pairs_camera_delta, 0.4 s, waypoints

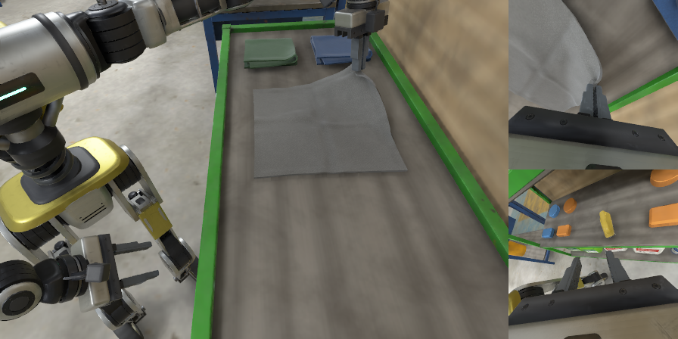R -207 176 570, 60 6 80, 36 87 -33, 46. L 240 -242 677, 15 78 61, 83 -43 34, 4. Camera 1449, -4 -66 -75

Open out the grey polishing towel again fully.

R: position x=+0 y=+0 z=+0 | L: position x=+36 y=+17 z=+54 rotation rx=+0.3 ry=+0.3 rz=-0.4 grip=-2
